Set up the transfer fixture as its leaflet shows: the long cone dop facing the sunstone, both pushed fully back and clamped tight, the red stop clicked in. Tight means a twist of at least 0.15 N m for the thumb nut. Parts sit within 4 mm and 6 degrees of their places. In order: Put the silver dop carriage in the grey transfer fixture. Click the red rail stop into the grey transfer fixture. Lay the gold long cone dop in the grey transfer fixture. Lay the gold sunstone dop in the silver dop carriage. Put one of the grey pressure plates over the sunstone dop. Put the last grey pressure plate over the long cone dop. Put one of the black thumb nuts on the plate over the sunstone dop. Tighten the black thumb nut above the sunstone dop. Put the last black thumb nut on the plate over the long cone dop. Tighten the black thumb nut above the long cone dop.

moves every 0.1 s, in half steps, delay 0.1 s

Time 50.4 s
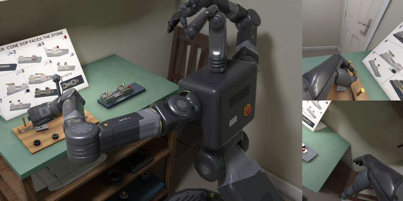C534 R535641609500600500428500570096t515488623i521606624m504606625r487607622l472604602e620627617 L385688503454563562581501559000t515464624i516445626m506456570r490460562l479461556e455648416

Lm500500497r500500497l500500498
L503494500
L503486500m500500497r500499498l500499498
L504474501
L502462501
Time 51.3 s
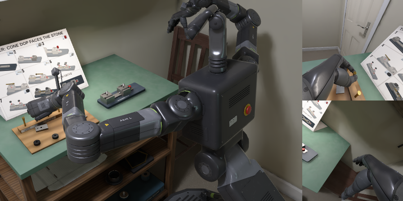C534 R535641609500600500428500570096t515488623i521606624m504606625r487607622l472604602e620627617 L385680504454563562581501559000t515464624i516446626m506455563r490459557l478459552e455647416

L503498500
hold
L507488503494506498500
L518472512485516493500
L535458526476526488500
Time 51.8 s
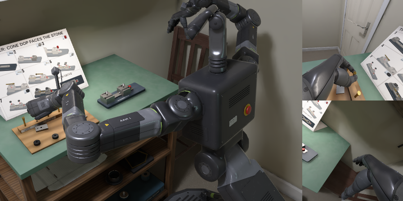C534 R535642609500600500428500570096t515488623i521606624m504606625r487607622l472604602e620627617 L386680504455564562582501558000t515464624i516446626m506455563r490458556l478458551e455647416

L554456538467534486500
L568468550460540486500
L577482557457542486500
L583492562456544488500
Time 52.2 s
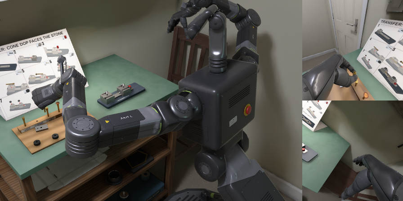C534 R535641608500600500428500570096t515488623i521606624m504606625r487607622l472604602e620627617 L395674510473579555592504539000t515464624i516446626m506455563r490458556l478458551e454643419

L588496566455544489500
L591498566455544489500t503488496r500499499e479448570
L591498569455544492500e481442580
L592496567454542496500e486442587
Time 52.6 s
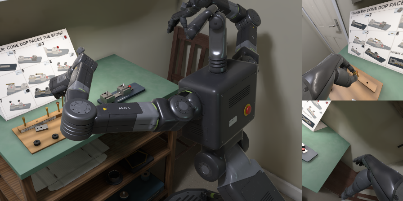C534 R535641609500600500428500570096t515488623i521606624m504606625r487607622l472604602e620627617 L412674522493594533599504510000t515464624i516446626m506455563r490458556l478458551e450635430

L594498566455542502500e490446595
L596498565454542506500e495448601
L597496568457544512500e503446608
L598502567456544513500e511450617
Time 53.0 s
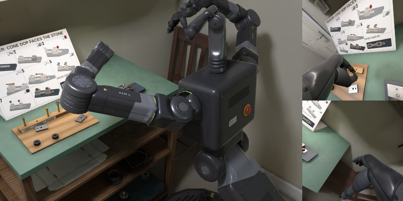C534 R535641609500600499428500570096t515488623i521606624m504606625r487607622l472604602e620627617 L431674534497600504598503480000t516464624i516446626m506455563r490457556l478458551e448624448

L599506568457544514500e519454623
L596510565457542514500e527462625
L589518559459542516500e532470619
L576534546462542518500
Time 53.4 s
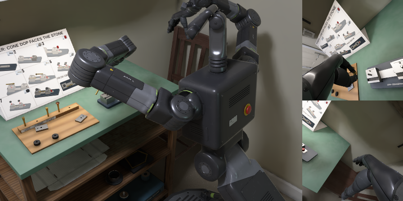C534 R535641609500600500428500570096t515488623i521606624m504606625r487607622l472604602e620626617 L449676546485596478588503452000t516464624i516446626m506455563r490457556l478458551e452615471

L559550535466540519500
L541558523473532517500
L521550512481522513500
L509534505491512508500
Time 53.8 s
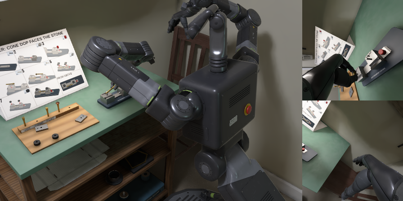C534 R535642609500600499428500570096t515488623i521606624m504606625r487607622l472604602e620627617 L461684553465586462572499431000t516464624i516446626m506455563r490457556l478458551e458614490

L504522498496508505500t501488496
L501510498
hold
L500498500500500500500
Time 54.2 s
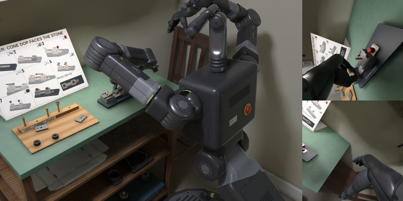C534 R535642609500600499428500570096t515488623i521606624m504606625r487607622l472604602e620626617 L462690554459582461567498426000t516464624i516446626m506455563r490457556l478458551e458616494

hold
hold
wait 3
L498498496
L497498495
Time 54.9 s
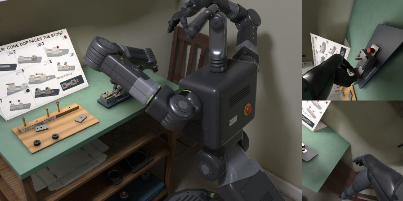C534 R535642609500600499428500570096t515488623i521606624m504606625r487607622l472604602e620626617 L462690554459582461567498426000t516464624i516446626m506455563r490457556l478458551e458616494

hold
hold
hold
L501502493500502500500
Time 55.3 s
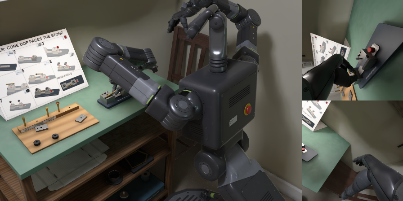C534 R535642609500600499428500570096t515488623i521606624m504606625r487607622l472604602e620626617 L462690554459582461567498426000t516464624i516446626m506455563r490457556l478458551e458616494

L500506490500506500500
L496506489
L495502491
L493500492e501494496
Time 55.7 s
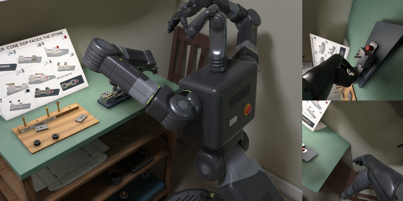C534 R535642609500600499428500570096t515488623i521606624m504606625r487607622l472604602e620626617 L462691553458582462565498424000t516464624i516446626m506455563r490457556l478458551e457617492

Le503494497
hold
hold
hold
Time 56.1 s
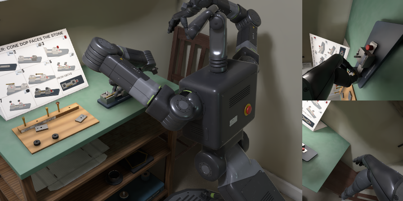C534 R536642609500600499428500570096t515488623i521606624m504606625r487607622l472604602e620627617 L461691553458582462565498424000t516464624i516446626m506455563r490457556l478458551e458616492

hold
hold
L495500493500498503500t500494499i501506498
Lt500501500i500501500
L495498493i500499500
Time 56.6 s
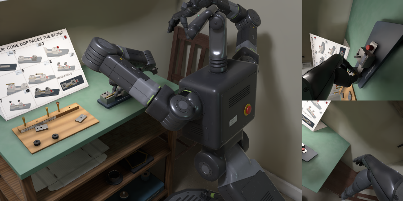C534 R535642609500600499428500570096t515488623i521606624m504606625r487607622l472604602e619627617 L461691553458582462565499424000t516465625i516447626m506455563r490457556l478458551e458616492

L495496493t500501499i500498500
L495484493t500501499i499495500
L498470493i498491501
L499456494t500507500i498486500m500501504r500501504l500501503
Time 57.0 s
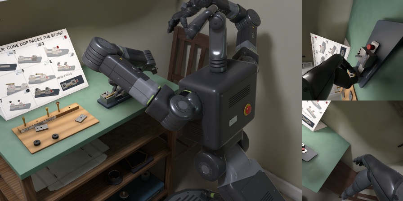C534 R535642609500600499428500570096t515488623i521606624m504606625r487607622l472604602e619627617 L461690552457582462566499425003t516469624i516447626m506455563r490457556l478458551e458616492

L501452498t499508500i498485499m500502507
L500466500t499504500i499491498m500501506r500502506l501502506
L500484497t499499500i500497499r500501504l500501503
Lm500500502r500500504l500500503
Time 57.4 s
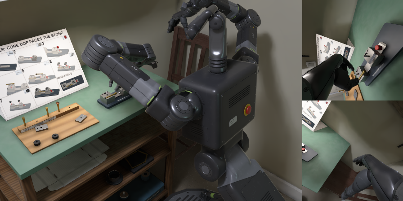C534 R535642609500600499428500570096t515488623i521606624m504606625r487607622l472604602e620627617 L461683552457582462566499425015t515475624i515433625m506457569r490459561l478460556e458612489

L500498497m500500502r500500503l500500502
Lm500500502
L488498490499506502500m500500502r500500502
L462496477494516508500m500500502l501500501
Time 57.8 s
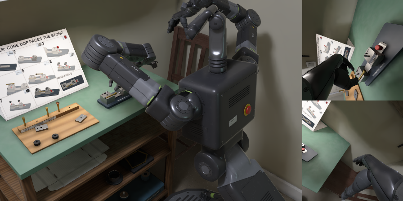C534 R535642609500600499428500570096t515488623i521606624m504606625r487607622l472604602e620627617 L461682552457582462566499425013t515473624i515433625m506457572r490459565l478460558e458612489

L430494459490528515500m500500502r500500501e477498427
L409492447489538520500m500499502e474500399
L397492437487544523500l500501501e467518373
L391496432487548526500e460554352
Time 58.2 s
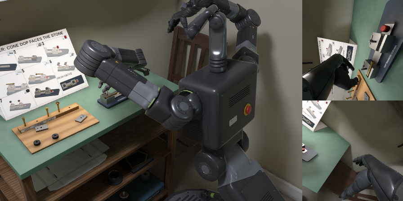C534 R535642609500600499428500570096t515488623i521606624m504606625r487607622l472604602e620627617 L446681545442575467550500413013t515473624i515433625m507457574r490459566l479460559e455612477

L389498431490548528500e460592334
L390498429493548528500e477614325
L393494429493546528500e502614329
L396494431494544529500e525598345
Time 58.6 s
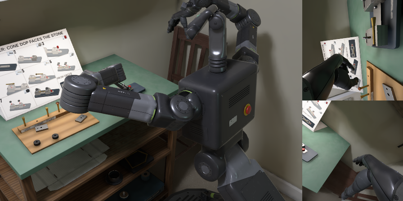C534 R535642609500600499428500570096t515488623i521606624m504606625r487607622l472604602e620627617 L424681533422561484520500402013t515473624i515433625m507456574r490459566l479461560e447627446

L410492443497538526500e536576377
L431500455498532522500e535558412
L456504472499522514500e524542448
L477504487
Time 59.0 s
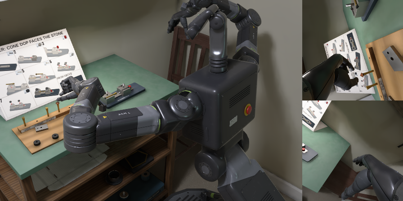C534 R535642608500600500428500570096t515488623i521606624m504606625r487607622l472604602e620627617 L408680523412548503496499400013t515473624i515433625m507456574r490459566l479461560e452643422

L494502495
hold
L504498498500500500500
L503498500
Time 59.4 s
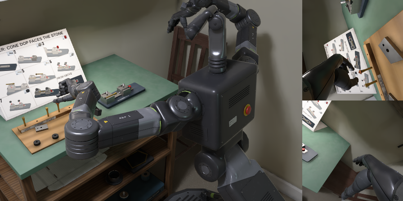C534 R535641609500600500428500570096t515488623i521606624m504606625r487607622l472604602e619627617 L406681522411546505493499400013t515473624i515433625m507456574r490459566l479461560e454645418

hold
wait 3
L504498501
hold
hold
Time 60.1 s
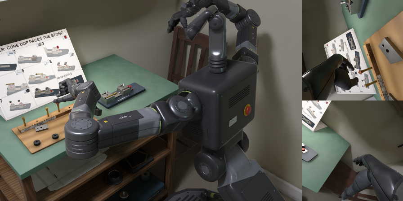C534 R535641609500600500428500570096t515488623i521606624m504606625r487607622l472604602e619627617 L406681523411546505493499400013t515473624i515433625m507456574r490459566l479461560e454645418

hold
L502516501
L502532501
L500536500
L500526500
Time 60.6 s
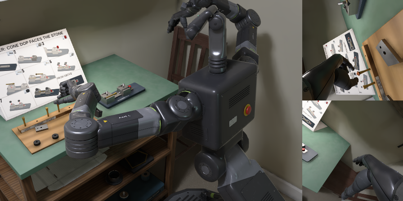C534 R535641609500600500428500570096t515488623i521606624m504606625r487607622l472604602e620627617 L406684523411546505493499400013t515473624i515433625m507456574r490459566l479461560e453646419

L503514500
L503508500
hold
L501500498
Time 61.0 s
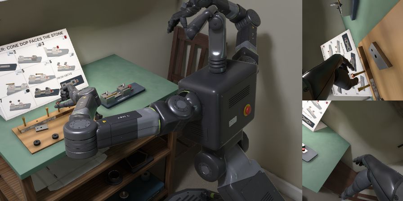C534 R535642609500600500428500570096t515488623i521606624m504606625r487607622l472604602e620627617 L406688523411546505493499400013t515473624i515433625m507456574r490459566l479461560e453647420

hold
hold
L501498496501502498500
L501500496
hold
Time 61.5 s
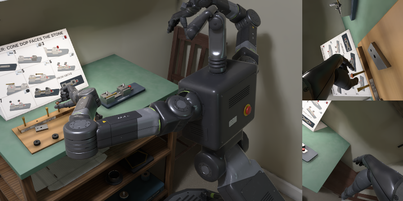C534 R535642609500600500428500570096t515488623i521606624m504606625r487607622l472604602e620627617 L406689523412546506493499400013t515473624i515433625m507456574r490459566l479461560e453647419

L501498498
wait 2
Lt500496500i500504500
hold
Lt500496500i500504500
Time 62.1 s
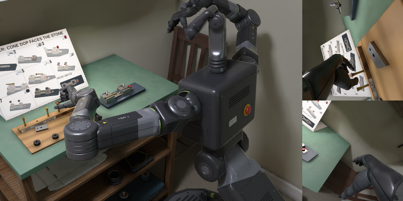C534 R535642609500600500428500570096t515488623i521606624m504606625r487607622l472604602e620627617 L406689523412547506492499400012t515472624i515434625m507456574r490459566l479461560e454648419

Lt500496500i501505500
Lt500496500
Lt500496500i501505500
Lt500496500i500504500
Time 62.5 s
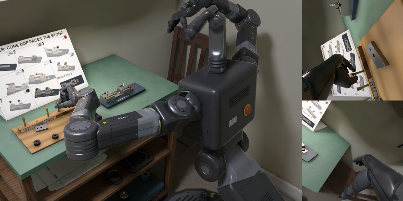C534 R535641609500600500428500570096t515488623i521606624m504606625r487607622l472604602e619627617 L406689523412547506492499400004t515467624i516440625m507456574r490459566l479461560e454648419

Lt500496500i500505500
Lt500498500i500505500
Lt500497499i500503499
Lt500492497i501507497m500500498r500500498l500499498
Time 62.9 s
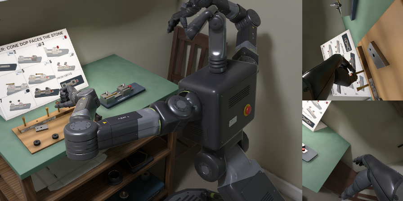C534 R535641609500600500428500570096t515488623i521606624m504606625r487607622l472604602e619627617 L406689523412547506492499400000t515464625i516444626m507456574r490459566l479461560e454648419

Lt501488495i502510495m500500497r500500497l501500497
Lt501489496m500500497l501499497
Lt501489497i502511496m500500497r500500497l501499497
Lm500500497r500500497
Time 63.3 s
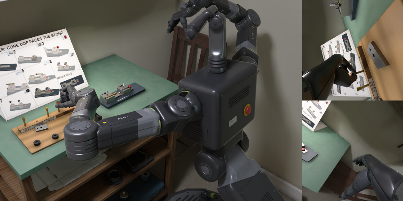C534 R535642609500600500428500570096t515488623i521606624m504606625r487607622l472604602e619627617 L406689523412547506492499400000t515463624i516445625m507456572r490459563l479461557e454648419

Lm500500497r500500497l500500498
hold
Lm500500497r500500497l500500498
L503492500
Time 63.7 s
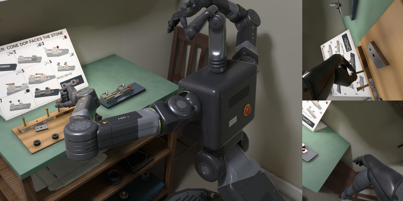C534 R535641609500600500428500570096t515488623i521606624m504606625r487607622l472604602e620627617 L406689523412547506492499400000t515462624i516444625m507456568r490460560l479460554e454648419

L503480500m500500497r500499497l500499498
L503466500
L502456501m500500497r499499499l500499499
L502462501
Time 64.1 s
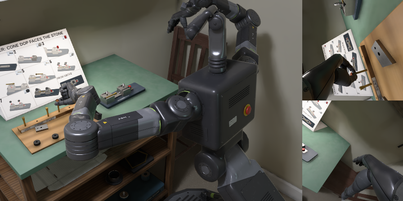C534 R535642609500600500428500570096t515488623i521606624m504606625r487607622l472604602e619627617 L406685523412547506492499400000t515462624i516444625m507456565r491459557l478459552e454647418

L502476501m500499498r499499499l500499499
hold
L501496498
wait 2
Rt517509502i501507497m500503500r500501500
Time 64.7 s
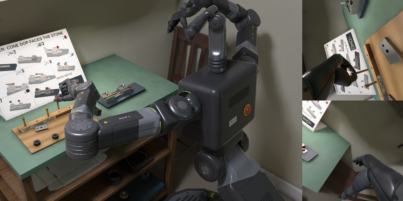C534 R535642609500600500428500570096t515488623i521606624m504606625r487607622l472604602e619627617 L406681523412547506492499400000t515462624i516444625m507455562r490458556l478458551e454646418

Rt548539497i502520490m500516497r499508497l499502499
Rt558568479i504529482m500529491r498521491l496506496
Rt535586459i505530476m500537482r497525486l492512490
Rt497576456m501528481r496525482l491514488
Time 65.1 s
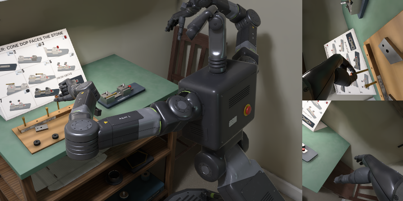C534 R535642609500600500428500570084t564525619i523624615m504624622r486617618l470607601e619627617 L406681523412547506492499400000t515462624i516444625m507455562r490458556l478458551e454646418

Rt481547471r497516487l492513487
Rt485521486i500503496m500505495r499506495l496505495
Rt492504499i497493507m499494506r500498501l499502497
Rt495487509i491463523m499456523r501476515l500492507
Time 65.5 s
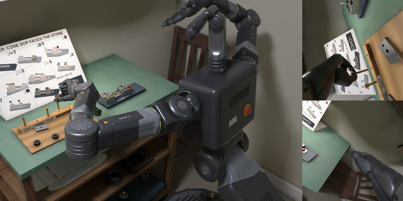C534 R535641609500600500428500570030t562601575i526640601m505652603r483642601l461621588e619627617 L406681523412547506492499400000t515462624i516444625m507455562r490458556l478458551e454646418

Rt488472514i492431525m500410507r504426512l505458517
Rt477460508i496423513m502408468r506407476l514426498
Rt469457498i499450501m503444449r506433450l515434468
Rt476471492i499479497r502476456l504464460
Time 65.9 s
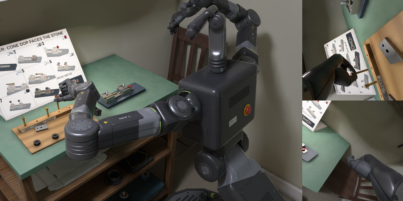C534 R535642609500600499428500570000t546575588i517573629m504560610r487563611l473574604e619627617 L406681523412547506492499400000t515462624i516444625m507455562r490458556l478458551e454646418

Rt486484494i500493498r501497482l505493473
Rt496496497i501495498m500500497r500500495l503499493
R500500497499500502500t498498499l501500495 L506496502501498498500
R484510485497496510500t499499499 L523492513503492490500
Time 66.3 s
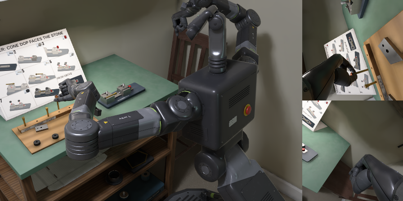C534 R535641609500600500428500570000t523545581i517549625m506543575r490540567l477538562e620627617 L406681523412547506492499400000t515462624i516444625m507455562r490458556l478458551e454646418

R463524470495490519500i499502501r500500499 L545486527508486478500
R443538456492484529500i499502501 L570478541512480463500
R429550450489482535500 L583472550517476454500e477450564
R423558445487480541500 L594466556518474450500
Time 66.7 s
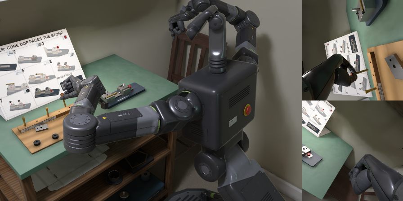C534 R528646604489599496425494566000t522544581i517547624m506544575r490540566l478538559e619630618 L413680527418558502501504400000t515462624i516445625m507455562r490458556l478458551e452643423

R420562443486480543500 L595462557519472448500
R421566441486480543500 L598466557522474448500
R421566441486480540500 L597466555524474448500e491458565
R423570443488480537500e466554514 L598468554528476450500e495464557
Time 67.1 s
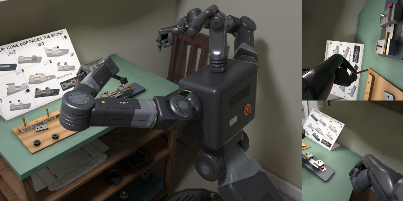C534 R511657593465593486421479557000t522544580i517548625m506544575r490540566l478538559e617638621 L432674538443582498521513403000t515462624i516445625m507455562r490458556l478458551e448633437

R424572444489482535500e456560513 L598466554531476453500e496470553
R427576444489484535500 L595474551535476454500e497482549
R430576443488484534500 L591482550537478455500e494492542
R435574447490486531500 L577510542540478457500e489514527
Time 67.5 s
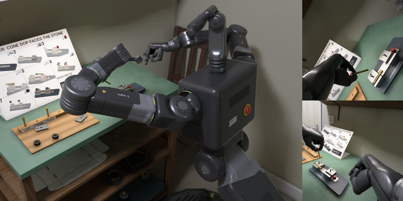C534 R495671582447581474421464549000t522544580i517548625m506544575r490540566l478538559e608650623 L452669549472595509542521412000t515463624i516445625m507455562r490458556l478458551e447627447

R440570454491488526500 L560538531541480459500e486538514
R451560462494490521500e461602484 L537568517542482464500
R465546474496492515500e475600480 L519582508538484469500t502489496r500499500
R480526486498496509500 L510574500529488477500
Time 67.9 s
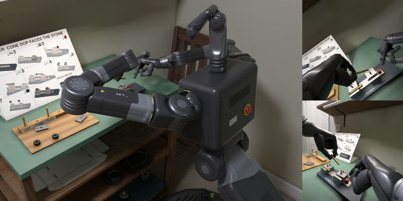C534 R483684573437569464424453544000t522544580i517548625m506544575r490540566l478538559e599668622 L465675556495595532560528425000t515463624i516445625m507455562r490458556l478458551e445633451

R494510495499500504500 L506556499520492485500
L503530500511496493500
L503518500505498497500
L501508498
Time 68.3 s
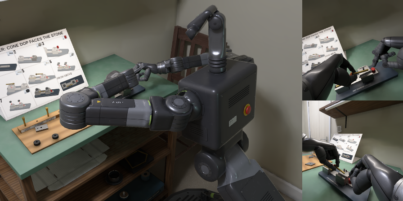C534 R480687571435566463425451544000t522544580i517548625m506544575r490540566l478538559e597677620 L466686557504589546568531433000t515462624i516444625m507455562r490457556l478458551e443644449

hold
hold
hold
L503504500500502500500
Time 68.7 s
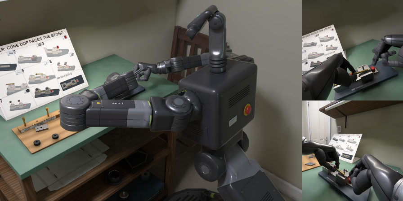C534 R480687571435566463425451544000t522544580i517548625m506544575r490540566l478538559e597677620 L466688557504588546568531434000t515462624i516444625m507455562r490457556l478458551e443645449

R500498497 L504512501500506500500
R494500485e486522491 L506514502
R486504473e475542483 L506508505
R483506471499500502500e471550479 L506502505
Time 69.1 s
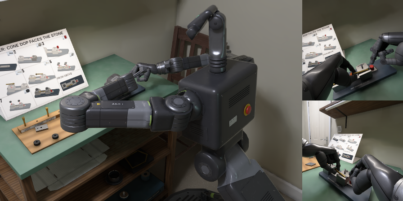C534 R479687570435566463425451544000t522544580i517548625m506544575r490540566l478538559e596678620 L467690557506589546566531432000t515462624i516444625m507455562r490457556l478458551e443646448

R482506478e472544480 L506502502
R487506484e480536484
R492504488e486528486
R496502492e492522488
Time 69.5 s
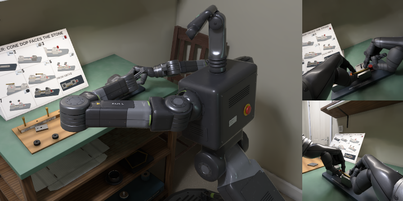C534 R475689566435566462425450544000t522544580i517548625m506544575r490540566l478538559e591686616 L467690558506588546566531432000t515462624i516444625m507455562r490457556l478458551e443647450

R499500494e495516491
hold
hold
hold
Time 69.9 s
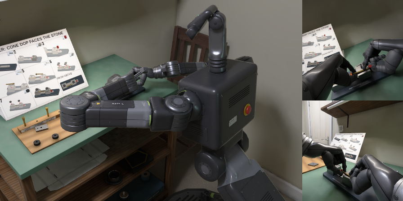C534 R475689565434566463425450544000t522544580i517548625m506544575r490540566l478538559e590690614 L467690558506588546566531432000t515462624i516444625m507455562r490457556l478458551e443647450

R502500501
R500502503
R500504503
R502504501
hold
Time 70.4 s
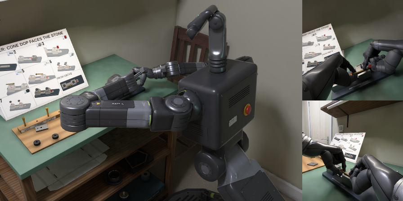C534 R475690565434566463425450544000t522544580i517548625m506544575r490540566l478538559e590690614 L467690558506588546566531432000t515462624i516444625m507455562r490457556l478458551e443647450

R502502501i500499500
hold
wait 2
Lt501495498i501505498
Lt499500500i500501500
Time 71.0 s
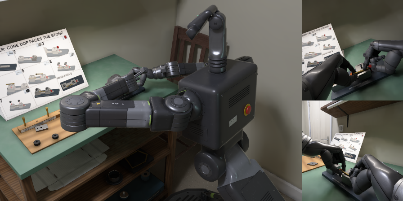C534 R475690566434565462425450544000t522544580i517547624m506544575r490540566l478538559e590690614 L467690558506588546566531432000t516462624i516444625m507455562r490457556l478458551e443647450

Lt500501500i500499500
L501494498t500501500i500498500
L501488498t501502500i500498500
L501478498t500502500i499497500
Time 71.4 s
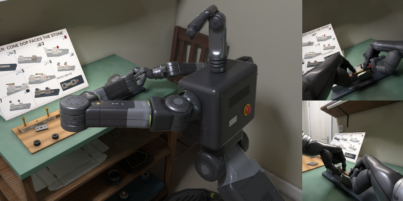C534 R475690566434565463425450544000t522544580i517547624m506544575r490540566l478538559e590690614 L467690558506588546566531432001t515465624i516443625m507455562r490457556l478458551e443647450

R503498500i500501500 L503464500t500508500i499492500m500501504r500501504l500502503
R504498501 L503454500t500507500l500501503e504470495
R506496502e503502500 L503450500t500505500m500501508r500503504l501502505
R505490504e502500501 L503458500m500500505r500501505l500500503
